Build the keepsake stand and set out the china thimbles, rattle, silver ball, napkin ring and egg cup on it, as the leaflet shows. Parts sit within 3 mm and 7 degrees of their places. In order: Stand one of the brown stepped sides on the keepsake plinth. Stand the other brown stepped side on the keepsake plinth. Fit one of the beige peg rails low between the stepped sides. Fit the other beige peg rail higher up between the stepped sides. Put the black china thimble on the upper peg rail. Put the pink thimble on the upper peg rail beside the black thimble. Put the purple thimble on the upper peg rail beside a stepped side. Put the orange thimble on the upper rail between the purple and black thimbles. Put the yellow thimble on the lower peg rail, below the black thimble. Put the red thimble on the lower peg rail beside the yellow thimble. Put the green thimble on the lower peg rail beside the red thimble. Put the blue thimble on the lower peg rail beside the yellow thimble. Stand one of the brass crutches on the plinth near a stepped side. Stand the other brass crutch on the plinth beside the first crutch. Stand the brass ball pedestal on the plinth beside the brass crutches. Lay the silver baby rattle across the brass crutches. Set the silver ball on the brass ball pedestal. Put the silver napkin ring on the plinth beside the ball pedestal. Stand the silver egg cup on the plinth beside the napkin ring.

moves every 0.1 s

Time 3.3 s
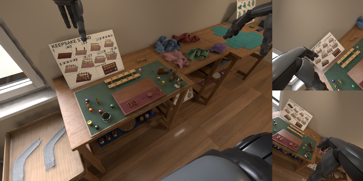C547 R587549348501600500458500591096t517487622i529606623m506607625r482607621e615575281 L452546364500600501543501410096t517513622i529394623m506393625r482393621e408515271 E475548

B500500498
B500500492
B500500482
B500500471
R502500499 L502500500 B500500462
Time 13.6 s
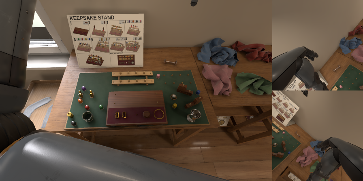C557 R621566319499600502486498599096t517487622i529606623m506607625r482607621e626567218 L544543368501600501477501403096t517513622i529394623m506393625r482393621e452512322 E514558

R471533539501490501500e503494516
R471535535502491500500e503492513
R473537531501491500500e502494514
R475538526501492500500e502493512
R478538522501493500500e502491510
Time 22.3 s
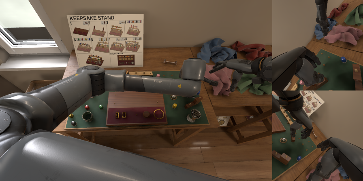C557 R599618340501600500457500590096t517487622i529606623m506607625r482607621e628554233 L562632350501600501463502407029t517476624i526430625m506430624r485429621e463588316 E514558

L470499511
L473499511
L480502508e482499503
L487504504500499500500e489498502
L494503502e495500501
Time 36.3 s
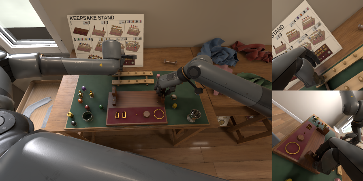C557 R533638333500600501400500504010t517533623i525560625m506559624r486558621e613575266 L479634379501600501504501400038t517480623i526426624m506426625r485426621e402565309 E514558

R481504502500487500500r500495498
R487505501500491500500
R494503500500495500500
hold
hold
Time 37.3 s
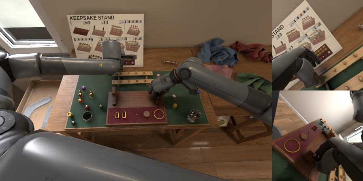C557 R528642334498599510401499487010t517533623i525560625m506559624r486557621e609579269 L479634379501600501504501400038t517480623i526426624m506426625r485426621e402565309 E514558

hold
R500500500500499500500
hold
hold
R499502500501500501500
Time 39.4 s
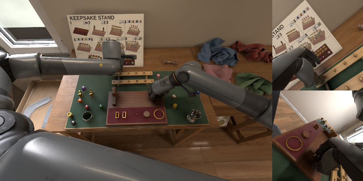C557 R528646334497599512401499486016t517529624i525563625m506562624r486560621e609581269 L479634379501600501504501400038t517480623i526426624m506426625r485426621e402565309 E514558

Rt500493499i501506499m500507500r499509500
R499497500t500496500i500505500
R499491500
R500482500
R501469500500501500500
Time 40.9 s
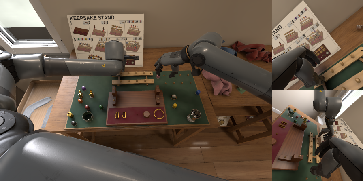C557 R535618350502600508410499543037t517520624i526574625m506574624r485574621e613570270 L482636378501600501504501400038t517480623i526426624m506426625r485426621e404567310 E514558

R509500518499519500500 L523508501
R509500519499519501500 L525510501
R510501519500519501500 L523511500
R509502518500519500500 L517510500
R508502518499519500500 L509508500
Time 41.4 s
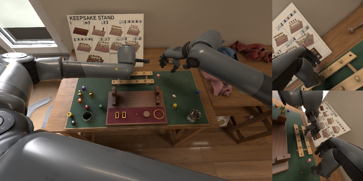C557 R540619360503600504431499573037t517520624i526574625m506574624r485574621e611572271 L493641379500600501504501400038t517480623i526426624m506426625r485426621e413573314 E514558

R508502519499519501500 L504505500
R509502520500519501500
R509503520500519501500
R509504519500519501500
R509504519500519501500
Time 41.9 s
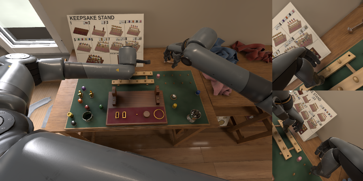C557 R545621371502600502462499592037t517520624i526574625m506574624r485574621e607576274 L494642379501600501504501400038t517480623i526426624m506426625r485426621e414574315 E514558

R509503519500519501500
R509503519500519501500e489502510
R509505519500518501500
R507506515500515500500
R504506510500511500500
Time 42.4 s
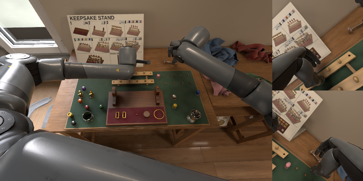C557 R549624380501600500493500600037t517520624i526574625m506574624r485574621e601578279 L494642379501600501504501400038t517480623i526426624m506426625r485426621e414574314 E514558

R502504505500506500500
hold
hold
R500500499 L500506499
L500513499501499500500
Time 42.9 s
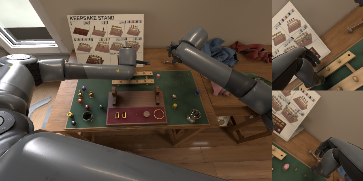C557 R549624381501600500496500600037t517520624i526574625m506574624r485574621e599579280 L494644379501600501504501400038t517480623i526426624m506426625r485426621e414575314 E514558

L500518499e503506499
L500519500t500496500i500502500m500503500r500503500
L500516500t500494500i500504500m500505500r500505500
L500511499m500505500r500506500
L500505499t500496500i500504500m500505500r500506500
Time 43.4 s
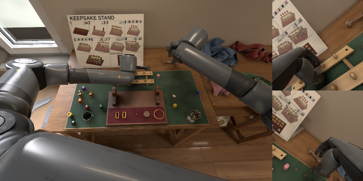C557 R549624381501600500496500600037t517520624i526574625m506574624r485574621e599579280 L494652378501600502505502400028t517475623i526430624m506431625r485431621e416578314 E514558

Lt500496500i500504500m500505500r501506500
Lt500501500i500504500m500505500r500501500
Li500504500m500500499
Lt500498499i500499500m500501499r500502499
Lt501485497i500504499m500504499
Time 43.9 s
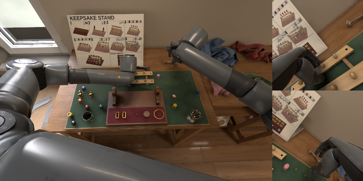C557 R549624381501600500496500600037t517520624i526574625m506574624r485574621e599579280 L494652378501600502505502400026t517476623i525433625m506433624r486434621e416578314 E514558

R500499501 L500499500t502474493i499511497m500508498r500504499
R500499505 L500492500t503468488i499517494m500510496r500505499
R499498511 L501484500m500511496
R499498518 L505475499t503469488i499518494m500512496
R500497523 L510468496r500505498e499487506
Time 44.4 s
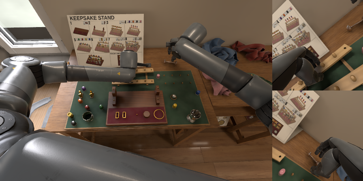C557 R549624387501600500496500600037t517520624i526574625m506574624r485574621e596578283 L496644378501600502505502400022t517472623i525434624m506434625r486435621e416576314 E514558

R499497526 L517465488e502487507
R499498525 L522467480500501500500e506491507
R499501519 L521471469
R500504511 L515475460
R500502504 L508479454
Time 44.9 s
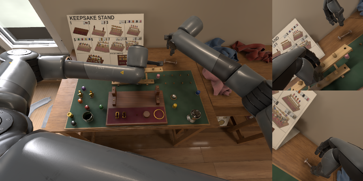C557 R549624397501600500496500600037t517520624i526574625m506574624r485574621e588575290 L505628363501600502504502400022t517473623i525434624m506434625r486435621e417572316 E514558

L503483452e495499498
R500500500 L498487451e493500496
L494492452e491502494
L490500453e490505492
L488508456
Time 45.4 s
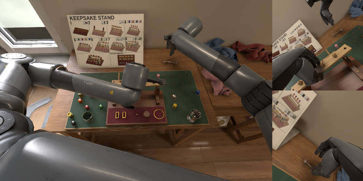C557 R549624397501600500496500600037t517520624i526574625m506574624r485574621e587575290 L502624337501600503504502400022t517473623i525434624m506435625r486435621e412573314 E514558

L490519468499501500500
L494527481
L497527491
L499520497
L500511499
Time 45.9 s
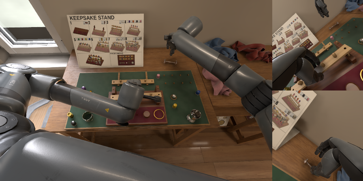C557 R549624397501600500496500600037t517520624i526574625m506574624r485574621e587575290 L500635329501600502503502400022t517473623i525434624m506435625r486435621e410579309 E514558

L500504499
hold
hold
L500502500500501500500
L500505499501503500500
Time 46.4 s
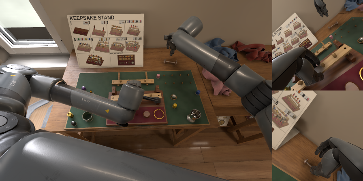C557 R549624397501600500496500600037t517520624i526574625m506574624r485574621e587575290 L500636329501600502502502400022t517473623i525434624m506435625r486435621e410580309 E514558

L500506499501503500500e499497501
L500504500501502500500
hold
hold
hold
L499502499
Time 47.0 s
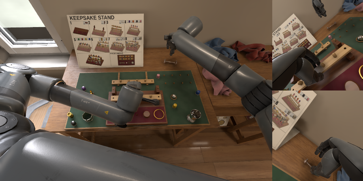C557 R549624397501600500496500600037t517520624i526574625m506574624r485574621e587575290 L500638329501600503499503400022t517473623i525434624m506435625r486435621e409579309 E514558

L499503499m500512495r500503499
L500505499500501500500
L501505500
L500506500
L500507500
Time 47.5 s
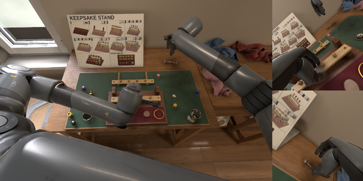C557 R549624397501600500496500600037t517520624i526574625m506574624r485574621e587575290 L500641329501600503498503400022t517473623i525434624m506435625r486435621e409580308 E514558

L500506500
L500504500
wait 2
Lt501484496i499509498m500506498r500502500
L500502500t500501500i500501500m500501500r500501500
Li500499500m500499500r500499500
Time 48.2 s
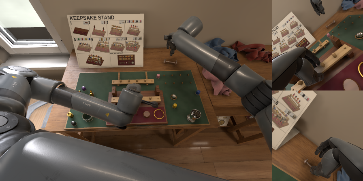C557 R549624397501600500496500600037t517520624i526574625m506574624r485574621e587575290 L500642329501600503498503400023t517474624i525433625m506434625r486435621e410580308 E514558

Lt500501500i500498500m500498500r500498500
L500501500t500501500i500498500m500498500r500497500
L500499500t500502500i500498500m500497500r500497500
Lt500507500i501494500m500494500r499493500
L500498500t500506500
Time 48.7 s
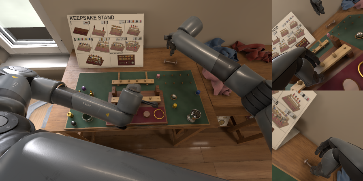C557 R549624397501600500496500600037t517520624i526574625m506574624r485574621e587575290 L500642329501600503498503400032t517478624i526429625m506430625r485430621e410580308 E514558

L500491500t500503500i500497500
L500483501
L499477505500503499500
L497475510500508499500e487477502
L494479515499513499500e481469499
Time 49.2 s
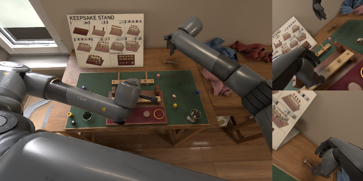C557 R549624397501600500496500600037t517520624i526574625m506574624r485574621e587575290 L499633331502600503493503400038t517481624i526426625m506426625r485426621e406575309 E514558

L492485517498517498500
L489488516499518498500
R499500499 L486490513499518498500
R494501496 L484492510498518498500
R487503492 L483495507498518498500
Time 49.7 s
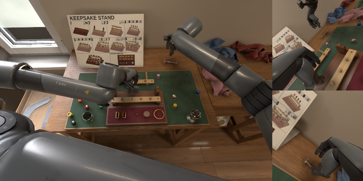C557 R548624396501600500496500600037t517520624i526574625m506574624r485574621e587575290 L494627339505600498461501408038t517481624i526426625m506426625r485426621e394558302 E514558

R478506485 L480496504498519498500
R471507480 L478496500498519498500
R465509477 L476496497498518498500
R460510474e495511497 L473496495497518498500
R458511473e493510498 L471497493497518499500
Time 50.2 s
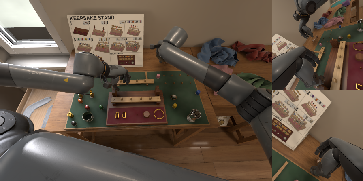C557 R531629386501600501496500600037t517520624i526574625m506574624r485574621e586581288 L482625338507599492431499427038t517481624i526426625m506426625r485426621e385542290 E514558

R460510475 L471497491498517499500
R469507481 L476498491498513499500e494485480
R478505486 L482499492499510500500e494495483
R483504488 L485500492499508501500e496496487
R483504488 L486499492498508501500e498492490
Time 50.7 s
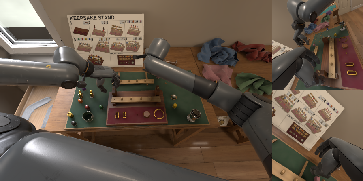C557 R516632376501600501496500600037t517520624i526574625m506574624r485574621e582585287 L470624333506599489416499445038t517481624i526426625m506426625r485426621e382533280 E514558

R481504487 L484499490498509500500
R473507481 L474501485498512500500
R466510476 L466502479498515500500
R466512476 L461501474497518500500
R471512481 L459500472497518500500
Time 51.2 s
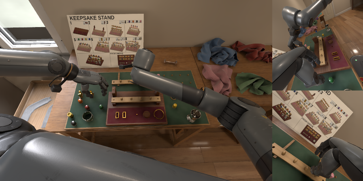C557 R501637365501600500496500600037t517520624i526574625m506574624r485574621e575590286 L455625324503599484406497467038t517481624i526426625m506426625r485426621e383523272 E514558

R482514488 L458502471497518500500
R492514495 L457505470497517501500
R498509498 L459509470497515501500
L461515470497514501500
L467523474497512501500
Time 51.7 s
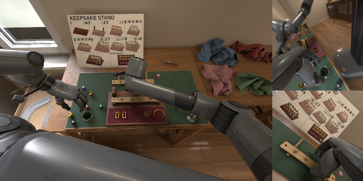C557 R495642362501600500496500600037t517520624i526574625m506574624r485574621e572593285 L433628307498598481400497496038t517481624i526426625m506426625r485426621e385515265 E514558

L475528480498509501500
R500500501 L486527489
L496521496499501501500
L500512499
hold
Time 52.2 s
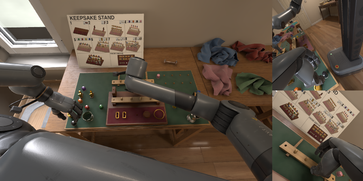C557 R496642362501600500496500600037t517520624i526574625m506574624r485574621e572593285 L426640302495598479400496504038t517481624i526426625m506426625r485426621e383521269 E514558

hold
hold
hold
Lt500503500i501495501m500504498r500501500
Lt500513501i502485502m500517487r501511495
